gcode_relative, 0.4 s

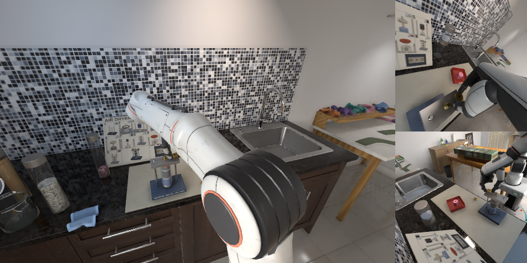R 641 99 195, 0 0 -100, 62 -79 0, 11, tips 21 43 176, 22 88 178, 10 64 89, -14 60 80, -31 59 72. Camera 30 136 618, 86 -20 -46, -23 -97 0

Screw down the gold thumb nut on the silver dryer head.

G91 G1 X0.0 Y0.0 Z0.0 A0.0 B0.0 C0.0 S20.2
M100 (thumb) -2.1 -20.9 4.3
M100 (index) -2.2 21.7 5.1
M100 (middle) 0.0 0.0 1.0
